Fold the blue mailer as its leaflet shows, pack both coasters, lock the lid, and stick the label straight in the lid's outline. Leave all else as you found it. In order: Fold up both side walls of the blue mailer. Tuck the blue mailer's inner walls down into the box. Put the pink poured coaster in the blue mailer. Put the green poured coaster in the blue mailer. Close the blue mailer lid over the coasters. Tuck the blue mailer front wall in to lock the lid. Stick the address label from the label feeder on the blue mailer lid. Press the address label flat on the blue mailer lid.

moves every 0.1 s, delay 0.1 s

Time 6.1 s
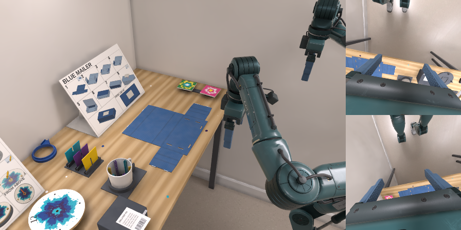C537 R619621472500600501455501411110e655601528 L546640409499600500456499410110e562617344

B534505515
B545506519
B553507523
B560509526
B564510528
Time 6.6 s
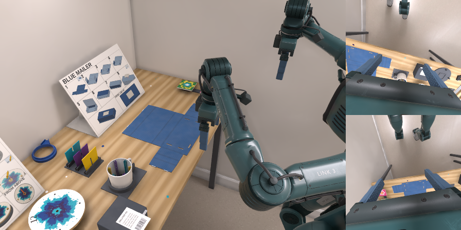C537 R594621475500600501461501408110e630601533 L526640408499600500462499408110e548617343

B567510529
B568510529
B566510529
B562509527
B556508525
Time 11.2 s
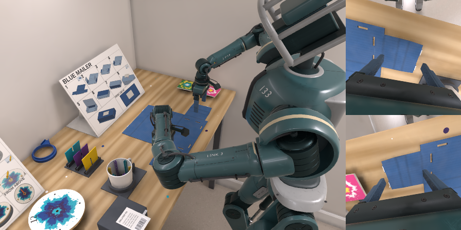C537 R535707541498600496456495410100e603621557 L493707454502600504456504410100e501642378

R500520502 L500521500
R501523500 L500523500
R500518500 L500518500
R500510500500500500500 L500510500
hold
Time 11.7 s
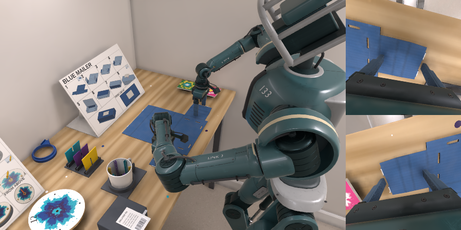C537 R535714543497600495455495411100e601623557 L493715454502600505456506411100e502646379

hold
hold
R499503498 L501503501
R498502497 L502502503
R497501495 L503501504
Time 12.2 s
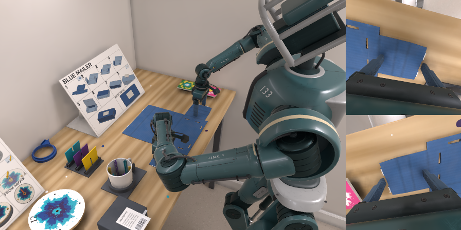C537 R535715542498600497455496411100e600623557 L493715454501600504456504410100e503646379

R496500494 L503500505
R497499494 L503499505
R498497496 L502497503
R498492497 L502492502
R498486497 L502486502
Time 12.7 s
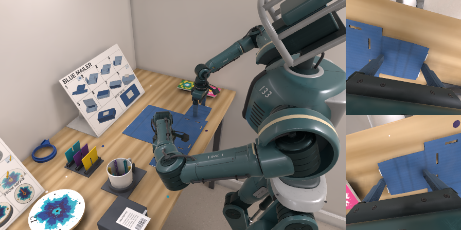C537 R534714541498600496455496411101e600623557 L494715455502600504456505410101e503646380

R497481496 L502481504
R497478494 L503478506
R496477492 L504476508
R495480492 L505480508
R498497498 L502497503
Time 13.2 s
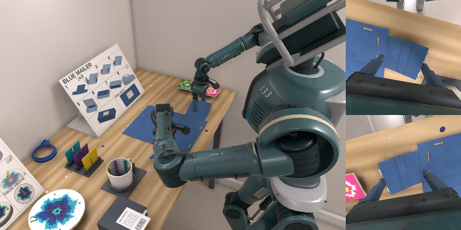C537 R534705540498600496455495411101e603621557 L494706456502600504456505410101e501643380

R502517505 L498517496
R505528508 L495528491e502509494
R505526508 L495526491
R503516504 L497516495
hold
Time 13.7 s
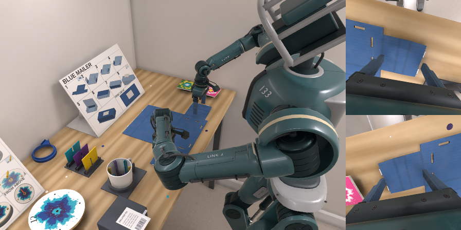C537 R535712542498600495455494411100e602623557 L494713455503600505456506411100e502645379

L500500500
hold
hold
hold
R499502501 L502502501
R499504502500499500500 L504505503500499500500
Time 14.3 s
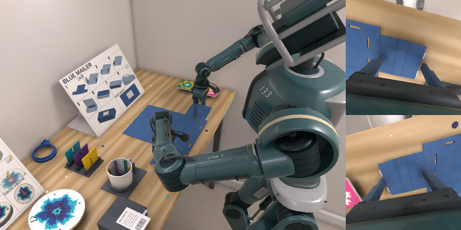C537 R535713542497600495456494411100e602623557 L493714454502600505456506411100e502646379

R498504500 L504504504
R498502497 L503500505
R497497497 L502495504
R498491497 L501488503
R499483497 L501482503
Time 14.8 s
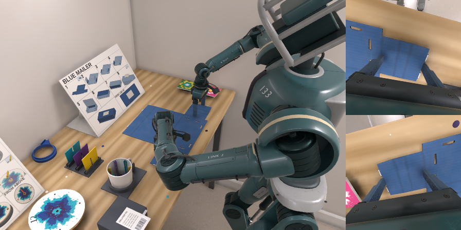C537 R534713542498600495456495410100e601623557 L495714456502600505457506410100e503646380

R499479496 L502479504
R497478495 L503478506
R495478493 L504478507
R495478490 L504478509
R494479489 L505479512
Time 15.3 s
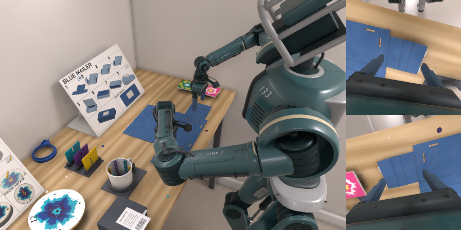C537 R533703539497600495456494410100e603621557 L496704458502600505456506410100e501642381

R494482487 L507482513
R493485486500500500486 L507485514500500500486
R493488486501500499500 L506488514499500500500
R494492488502500499474e488498501 L506492513498500501474
R494495489e489498500 L506494511
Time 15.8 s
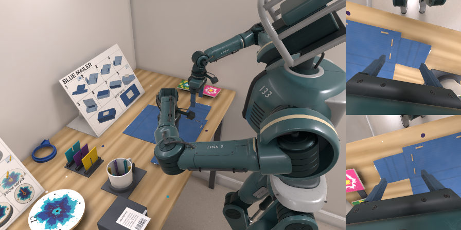C537 R530694533498600496456495410088e600621557 L499695465502600505457505410088e501638388

R494497490500500500478 L505497510499500501478
R496503491501500499500 L504502508499500500500
R498508494502500499480 L503508506498500501480
R500514497502500499500 L501514502498500501500
R501517501502500499479 L499517499498500501479
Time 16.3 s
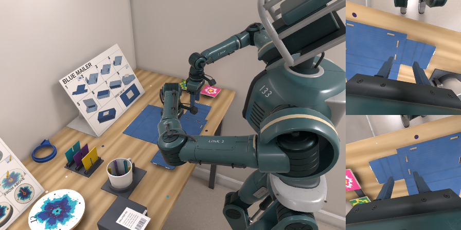C537 R527694528499600498456498410048e595621557 L502695470501600502456502410048e503637394

R502516504 L498517496e501504499
R502514505500500500480 L498515495500500500480
R503510506 L497510494
R503507507500500500482 L496507493500500500482
R504503507 L496503493
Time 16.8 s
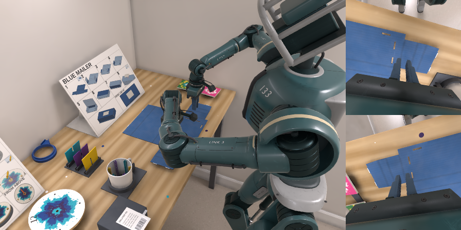C537 R528702529500600500456500410013e594623557 L501702468500600500457500410013e504640394

R503501506 L497501493
R502500504
hold
hold
hold
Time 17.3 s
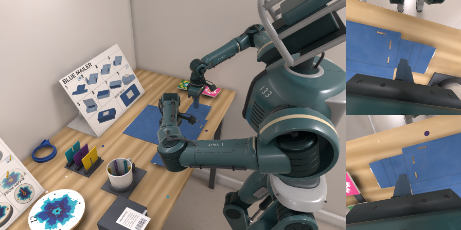C537 R529703532500600500456500410000e596623557 L500703466500600500456500410000e503640391

R502500504500500500540 L498500497500500500540
R503501508499500501540 L496501493501500500540
R505501511499500501540 L495502490501500500540
R506502512499500500540 L495502489501500499540
R506502514499500500540 L494502488501499499540
R506502514499500501540 L494502488501499499540
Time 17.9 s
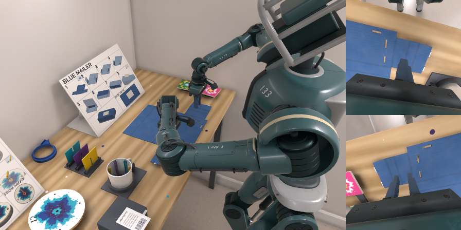C537 R531703536499600499456498410027e599622557 L498704462500600501456501410000e502641387

R507502513499500501540 L494503488501500500540
R507503513499500500540 L494505489501500500540
R505506512499500500540 L496508491501500499540
R504509510499500500537 L496510493501500499540
R503512506 L498511496501500500540
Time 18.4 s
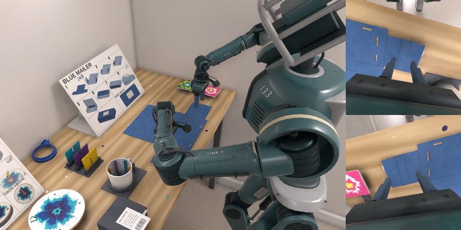C537 R534705543498600497456496410072e603621557 L495706456502600503457504410045e501642381

R502513502499500501500 L499512498501500500540
R500512500 L500511500501500500538
R500510499 L500509501
R499512498 L501511502
R499514497 L501514502e502504504
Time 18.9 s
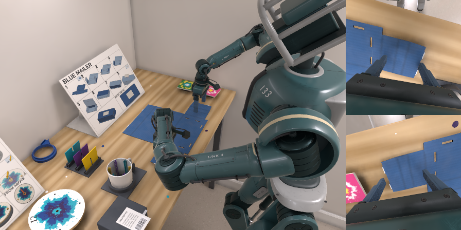C537 R535711544498600495456495410100e603622557 L494712455502600505457505410090e502645379

R498510496 L502510504e501501506
R498503495 L502503505
R498500496 L502500505501500499500
R498498497498499501500 L501498503
R498491497494500503500 L502491503505500497500
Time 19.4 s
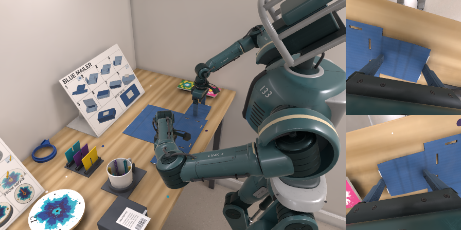C537 R535714543498600496456496410101e601623557 L495715457502600504457505410101e503646381

R498482497491500505500 L502482503509500496500
R497475495490500505500 L503475505511500495500
R496473494491500504500 L503473506510501496500
R497481495494500503500 L503481505506501497500
hold
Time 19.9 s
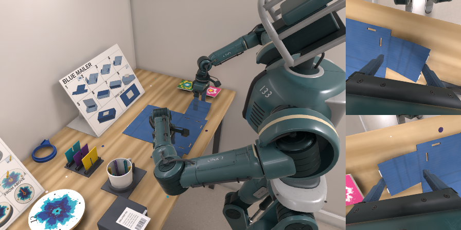C537 R534706542492598484457482412101e606620557 L495706458508598517458518411101e501645375

hold
hold
R497492494500500500500 L503491506500500500500
R494484489501500499500 L506484511498500501500
R492481485504500498500 L508481516496500502500
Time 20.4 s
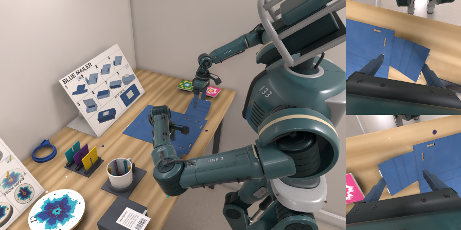C537 R534703541491598482457480412101e607619556 L496704459508598518458520411101e501644375

R491484483506499497485 L509484517494500503485
R491487483507499497500 L508486517492500504500
R491488484507500497472 L508488516492500504473
R492490484505500498500 L507489515494500502500
R493492485503500498477 L507492514497500501478
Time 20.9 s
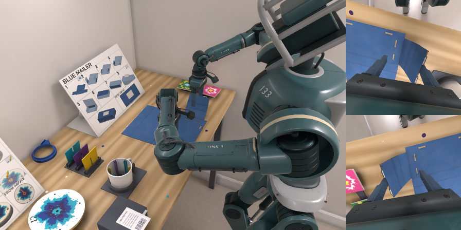C537 R530695533497600494457493410080e601621557 L500695466503600506458507410080e502638389

R495500488502500499500 L505499511498500501500
R496507493502500499480 L503507507498500501480
R499514497502500499500 L501514502498500501500
R501517501502500499478e494501500 L500520499498501501478
R502523503 L499526496e502509498
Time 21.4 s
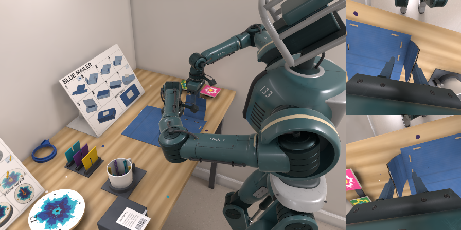C537 R528694529499600500457499410043e596622557 L502694471500600501458501409043e504636396

R501516506500500500479 L496517496501500500479e499505495
R504510506 L497511494
R503507507500500500482 L498506493500500500482
R503503508 L497503493500500500500
R503501507 L496501494
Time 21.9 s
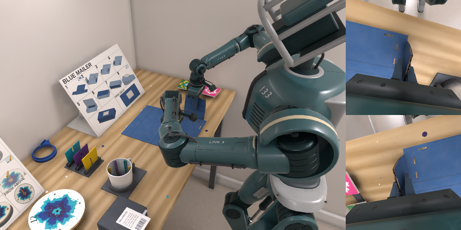C537 R529702531500600500457500410005e595623557 L501703468500600500457500410004e504640394

R503501505 L497501496
hold
hold
hold
R503504506503500498500 L497504493496500502500
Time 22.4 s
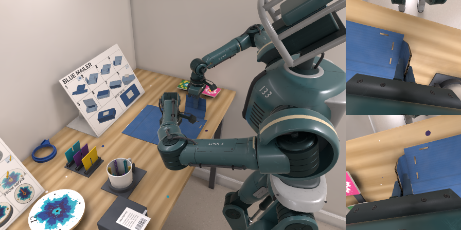C537 R530702533500600499457499410003e597623557 L500703467500600501457501410003e503640392

R505509511506500497500 L494509488493500503500
R506514513509500496500 L493514487491500504500
R505517511511500495500 L494517489489500505500
R504518508512500495500 L496519492489500506500
R502517505509500495515 L498518495490500505515
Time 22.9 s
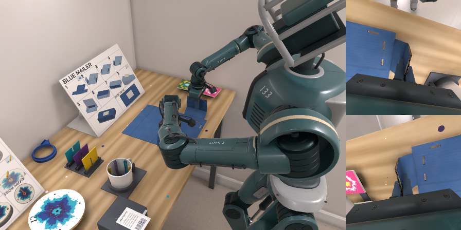C537 R532707537505599510457511411003e594624557 L498707462495599490457489410003e504640394

R502511505500500500512 L498511497500500500512
R503503505491500504525 L498503496509500496525
R502492505487500507500 L497493494514500494500
R502484505488500506500 L497486494513500494500
R501478504493500504500 L498479497508500496500e491490479
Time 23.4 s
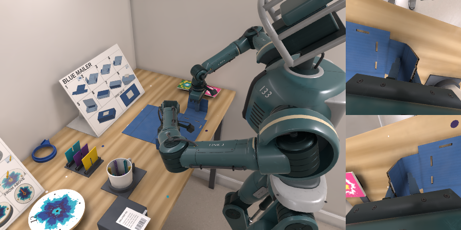C537 R533710540503600507456507410028e597624557 L496711459497600493457492410026e504642390

R500477502497500502486 L500476499503500499486
R500484499 L501483501
R499493498 L501493502
hold
hold
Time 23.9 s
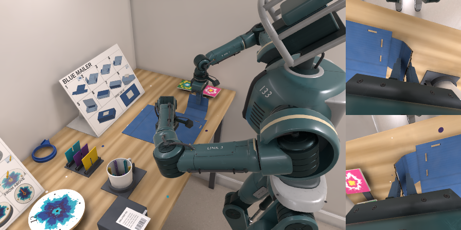C537 R533701541499600500456499410014e603621557 L496702459500600500457500410015e501639385

R500500500
R500500500500500499486 L500500500500500500486
hold
hold
hold
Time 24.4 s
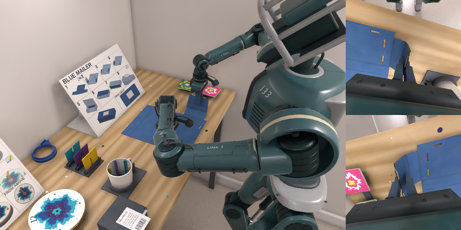C537 R533701540500600500456500410015e602621557 L496702459500600500457500410003e501638385

hold
hold
R501500501501500500500
L499500498499500500500
R501501502503500499500 L499501498497500501500
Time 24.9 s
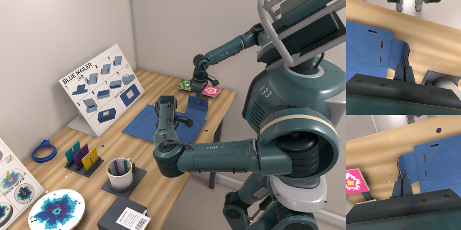C537 R533701540500600499457499410002e602621557 L496702460500600501457501410002e501639385

R501503503506500497500 L498502497493500502500
R502508505511500495500 L498507495489500505500
R504514508515500493500 L496514493485500507500
R505519509518500492500 L495520491482500508500
R505522510519500491500 L495521490481500509500
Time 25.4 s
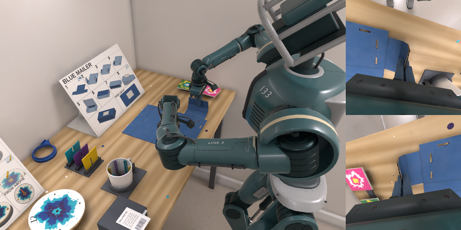C537 R534705542507599514457516411002e597623557 L496706458493599486457484411003e502638391

R504521508519499491500 L496519491481500509500
R503518504517499491500 L497516494481500509500
R501513502512499494500 L499512498486500506500
L500507500495500502500
R500502500496500501515 L501503501504500498515
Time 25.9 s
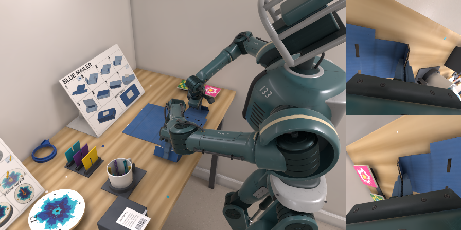C537 R535712544520589541461546420002e584630554 L494713455480588458462453420002e511640407

R500499500489500505513 L501501501512500494513
R499496498484500507525 L502498504517500492524
R498492496482500508500 L503494505518500491500e484497468
R497491495482500509524 L503492505518500491525
R497492495483500509500 L502492506517500492500
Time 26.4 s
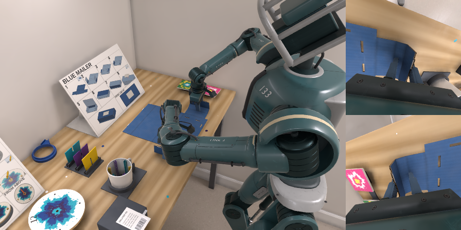C537 R535710543510597520457522412033e592626556 L495711456490597480458478412032e505640396

R497497493484500508521 L503498507517500491522
R496502492487500507500 L504503509518500491500
R495506490492500504520 L505506511518499492521
R495508489498500501500 L507506513517500492500
R494508488502500499520 L508503516517500492515
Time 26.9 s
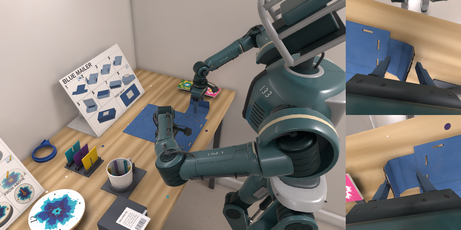C537 R533710539499600498456498410072e600623557 L497711461505599511458513410072e502644382

R494508487504500498500 L509499520518500492500
R495507488504500498519 L507497517514500493500
R495506489503500498500 L504498509
R497505492502500499500 L503496506502500499500
R498505496 L506491511502500500500e498495506
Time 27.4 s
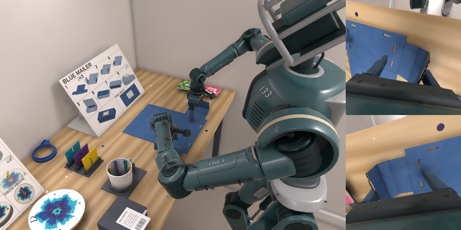C537 R530714533502600504456505410100e593627556 L500711468516593532460536416083e504651377

Re496499500 L508487516
R500505499 L508487516501500499500
L507488515502500498500
L506491514504500498500
L505493513507500497491
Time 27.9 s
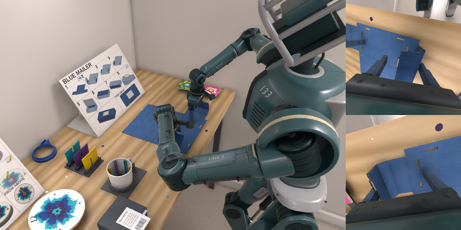C537 R530714533501600504456504410101e592627556 L504704475517592535460539417083e504648381

L504496510509500495500
L502499506508500496480
L499502501505500498500
L499503498
hold
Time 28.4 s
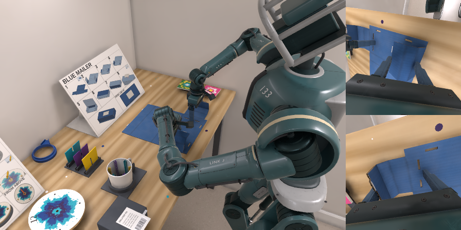C537 R530714533501600504456504410100e592627556 L505703478521587545462550422061e505651380

hold
hold
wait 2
L497504502493500503500
L495507503486501506497
L495509502483501508500
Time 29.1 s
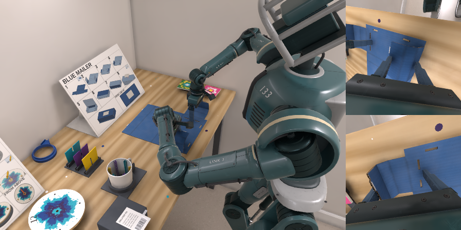C537 R530714533501600504456504410100e592627556 L504705477519590540461544419061e505651380

L496510498483500509492
L495507493483500509500
L495503491485500507493
L494503490491500504494
L494504490499500500493
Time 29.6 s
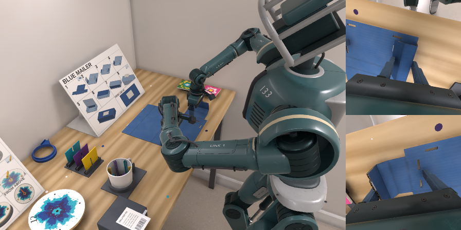C537 R529714533501600504456504410100e592627556 L502707475506599513456514411046e506644394

L494508490508500496494e494506477
L496510493514500493486
L498509496516500492500
L499505500516500492500
L500502501511500495500
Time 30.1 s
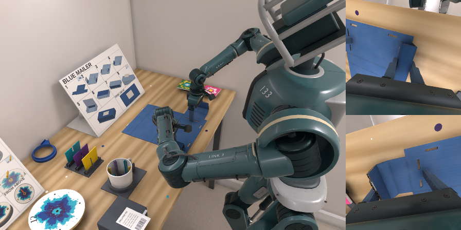C537 R529714533501600504456504410100e592627556 L501710472515594530458534416032e504648384

hold
L500500501501500499497
L500501501500500500492
L500501501500500500504
hold
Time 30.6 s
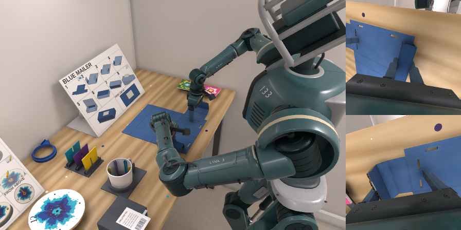C537 R529714533501600504456504410100e592627556 L501711472518591537460541418030e505651379

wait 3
R500500501494500502496
R499495502487501506488
R498492502483501508500
R498492499482500509492
R498493498482500509500
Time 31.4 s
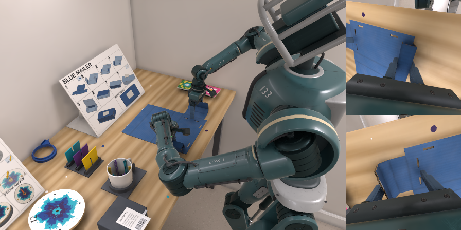C537 R529712533494599488456487411089e598624557 L501711472518591536460541418030e505651379

R497493495483500508500
R494491491490501505500
R492488486
R491487484499500501500 L500500500
R492488483
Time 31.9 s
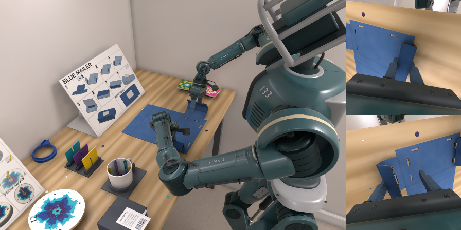C537 R527708530484593467458463417083e603622557 L501711472518591536460540418030e505651379

R492490484497500502500
R493491486494500503492
R494493490492500504500
R496497493491500504482
R499501498493500503500
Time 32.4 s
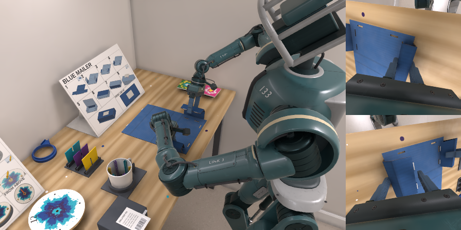C537 R524702523480590460460456420074e602622557 L500711472518591536460540418030e505651379

R501504502
hold
hold
hold
R501505499507500497500
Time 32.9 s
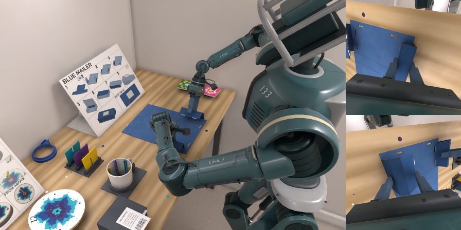C537 R523703523478586455462450423060e603622557 L501711472518591537460541418030e505651379

R501508499514500493496
R501509500517499492500
R501509502517500492494
R503507505516500492500
R504504508514500493493
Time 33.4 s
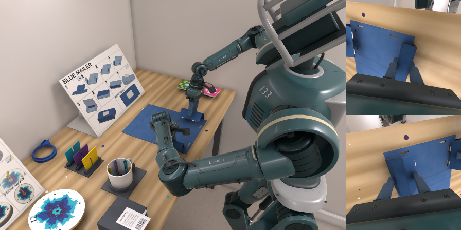C537 R524706523488596475458472414051e597624557 L501711472518591537460541418030e505651379

R504502511509500496495
R504503510501500500494
R505507509493500503494
R504510507486500506489
R502508503483500508500
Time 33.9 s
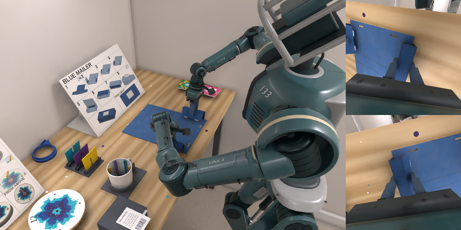C537 R526708527492598484457482412038e597625557 L501711472518591537460541418030e505651379

R500504501484500508500
R499502499490500505497
R500502500496500502492 L499501500
hold
R499502499
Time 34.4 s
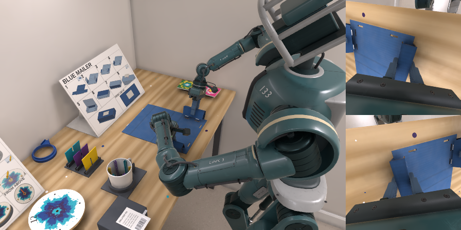C537 R527710528482591463460459418031e602624557 L501711472518591537460541418030e505651379

R499502499500500500504
hold
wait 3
R499502497507500497508 L501501502492500503508
R498503494514500493500 L502501504485500507500
R497503493518500491500e478503500 L503501505482500509500
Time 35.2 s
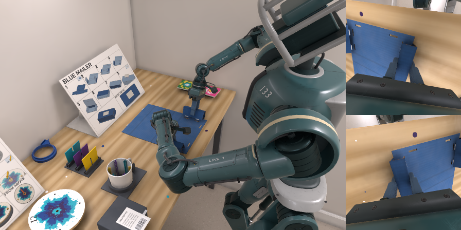C537 R526710528485594469458466416031e601624557 L501711472515594530459534415030e505650381

R497504494517499491500 L503502505483500509500
R497505494517499492500 L502504505483500509500
R498507495516500493500 L502506504484500508500
R498510495510500495500 L502509504489500505508
R499512496502499498508 L502511503
